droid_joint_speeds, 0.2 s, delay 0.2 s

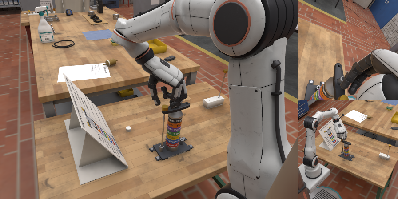R joints -14 12 101 -65 110 96, 524 -11 267, 0 0 -100, -37 -93 0, 33, tips 21 39 176, 34 94 178, 9 94 178, -14 57 94, -31 55 84. Torso joints 505. Base. Camera -100 295 725, 78 -30 -55, -34 -94 3

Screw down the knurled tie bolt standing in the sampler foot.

[-0.05, -0.25, 0.30, 0.03, -0.52, -0.22, 0.75, 0.000, 0.000, 0.000, 0.000, 0.000, 0.000, 0.000, 0.000, 0.000, 0.000, 0.000, 0.000, 0.000, 0.000, 0.000, 0.000, 0.000, 0.000, 0.00]
